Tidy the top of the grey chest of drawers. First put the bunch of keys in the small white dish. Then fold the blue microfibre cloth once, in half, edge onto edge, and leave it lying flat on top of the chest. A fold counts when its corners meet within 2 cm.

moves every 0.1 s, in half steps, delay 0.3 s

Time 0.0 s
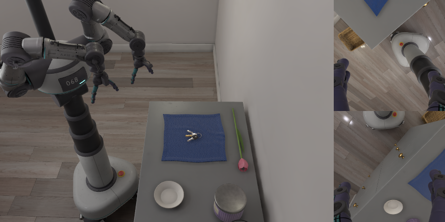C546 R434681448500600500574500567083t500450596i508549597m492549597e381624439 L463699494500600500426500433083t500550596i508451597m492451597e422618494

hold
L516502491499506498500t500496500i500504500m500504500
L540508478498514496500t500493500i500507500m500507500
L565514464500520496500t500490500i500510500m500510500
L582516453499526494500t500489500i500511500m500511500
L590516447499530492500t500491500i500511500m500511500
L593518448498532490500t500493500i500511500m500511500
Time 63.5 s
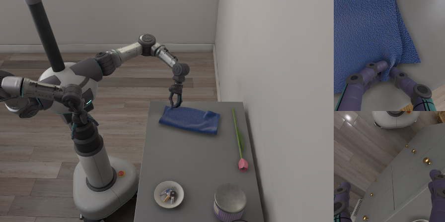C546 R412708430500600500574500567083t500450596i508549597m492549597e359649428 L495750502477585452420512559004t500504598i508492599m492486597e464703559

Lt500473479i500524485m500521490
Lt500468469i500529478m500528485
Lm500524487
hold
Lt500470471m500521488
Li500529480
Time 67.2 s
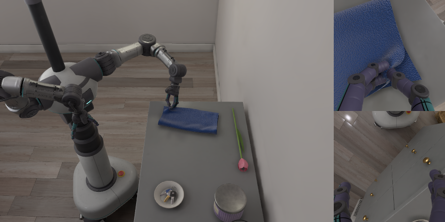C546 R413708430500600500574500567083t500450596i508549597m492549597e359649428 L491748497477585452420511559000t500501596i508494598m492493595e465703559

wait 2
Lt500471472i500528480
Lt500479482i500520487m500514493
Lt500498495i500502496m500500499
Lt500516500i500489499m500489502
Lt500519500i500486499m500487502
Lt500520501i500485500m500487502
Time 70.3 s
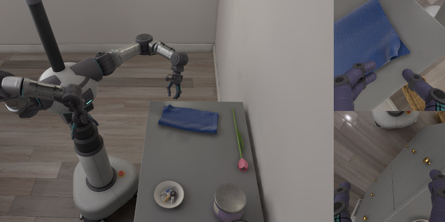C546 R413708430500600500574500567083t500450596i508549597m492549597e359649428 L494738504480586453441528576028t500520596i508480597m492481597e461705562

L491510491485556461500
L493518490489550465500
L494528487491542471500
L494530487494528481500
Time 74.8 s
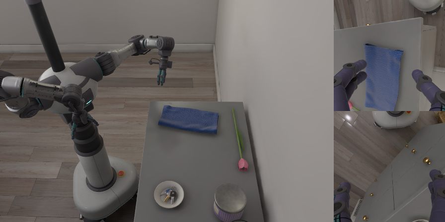C546 R413708430500600500574500567083t500450596i508549597m492549597e359649428 L484718513487585449521552583058t500535596i508466597m492466597e454708568

Lt500508500
hold
hold
hold
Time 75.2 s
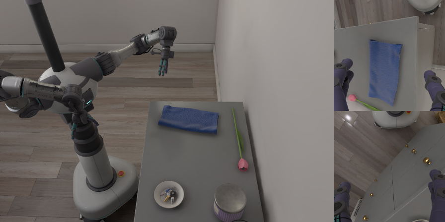C546 R413708430500600500574500567083t500450596i508549597m492549597e359649428 L485712516487585449521552583083t500548596i508452597m492451597e456707567

hold
hold
hold
hold
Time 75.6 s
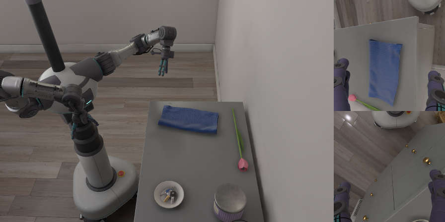C546 R413708430500600500574500567083t500450596i508549597m492549597e359649428 L485712516487585449521552583083t500550596i508451597m492450597e456707567

hold
hold
hold
hold
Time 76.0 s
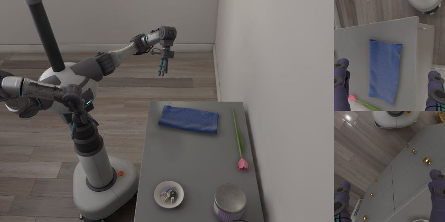C546 R413708430500600500574500567083t500450596i508549597m492549597e359649428 L485712516487585449521552583083t500550596i508451597m492450597e456707567

hold
hold
hold
hold
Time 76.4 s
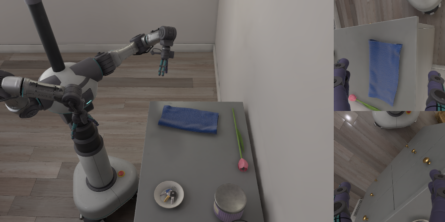C546 R413708430500600500574500567083t500450596i508549597m492549597e359649428 L485712516487585449521552583083t500550596i508451597m492450597e456707567

done
